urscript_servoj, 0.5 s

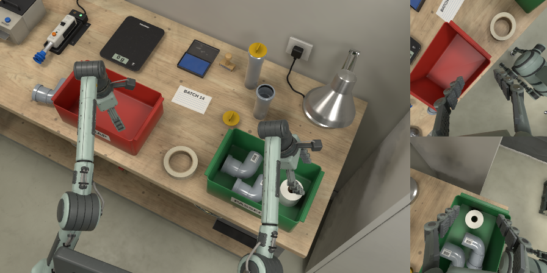R joints 129 13 -125 42 -78 108 -86, 680 -283 192, 8 -49 -87, -98 -17 0, 88. L joints 148 -13 137 61 36 98 116, 586 281 222, 8 -6 -99, -60 -80 0, 73. Torso joints 243. Camera 120 -221 1376, 41 18 -89, 45 -89 2
servoj([2.2556, 0.2218, -2.1756, 0.7402, -1.3666, 1.8909, -1.4965]) # right
rq_move(61) # right
servoj([2.5900, -0.2318, 2.3939, 1.0655, 0.6283, 1.7120, 2.0183]) # left
rq_move(95) # left
set_torso([0.243])

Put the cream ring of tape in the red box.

servoj([2.2558, 0.2207, -2.1771, 0.7397, -1.3683, 1.8901, -1.4965]) # right
servoj([2.5641, -0.2793, 2.4416, 1.1060, 0.7245, 1.6694, 1.7184]) # left
rq_move(124) # left
set_torso([0.242])
